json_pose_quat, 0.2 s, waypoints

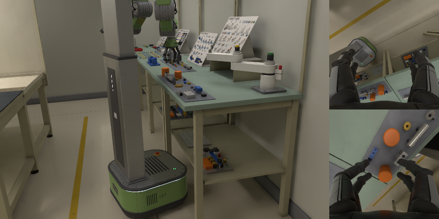R 330 192 901, 0 -1 -100, -94 -35 1, 64, tips 19 -40 146, 18 40 147, -18 40 147, -18 -40 147. L 22 539 992, 0 0 -100, 68 73 0, 126, tips 18 74 147, 18 -74 147, -18 -74 147, -18 74 147. Base. Camera -659 -1601 1196, 43 85 -30, 88 -46 -4
{"right": {"position": [0.330, 0.192, 0.901], "rotation": [0.006, 0.822, -0.569, 0.004], "gripper": 0.064, "thumb": [0.019, -0.040, 0.146], "index": [0.018, 0.040, 0.147], "middle": [-0.018, 0.040, 0.147], "ring": [-0.018, -0.040, 0.147]}, "left": {"position": [0.022, 0.539, 0.992], "rotation": [0.002, 0.368, 0.930, -0.001], "gripper": 0.126, "thumb": [0.018, 0.074, 0.147], "index": [0.018, -0.074, 0.147], "middle": [-0.018, -0.074, 0.147], "ring": [-0.018, 0.074, 0.147]}, "base": [0.000, 0.000, 0.000]}

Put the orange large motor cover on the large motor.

{"right": {"position": [0.310, 0.252, 0.873], "rotation": [-0.001, 0.823, -0.568, -0.002], "gripper": 0.065, "thumb": [0.019, -0.039, 0.146]}, "left": {"position": [0.022, 0.538, 0.992], "rotation": [0.000, 0.374, 0.927, 0.002]}, "base": [0.000, 0.001, 0.000]}
